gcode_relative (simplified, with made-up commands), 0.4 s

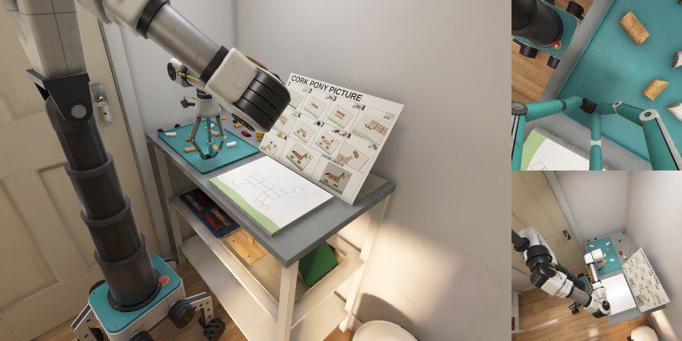R 343 -108 42, -1 1 -100, 99 -10 -1, 13, tips 0 -29 199, 4 1 200, -5 1 200. Base. Camera -179 -805 532, 61 57 -55, 68 -73 0

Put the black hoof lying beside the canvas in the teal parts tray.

G91 G1 X0.1 Y1.0 Z-3.6 A0.0 B0.1 C-0.3 S0.0
M100 (middle) 0.0 1.0 0.9
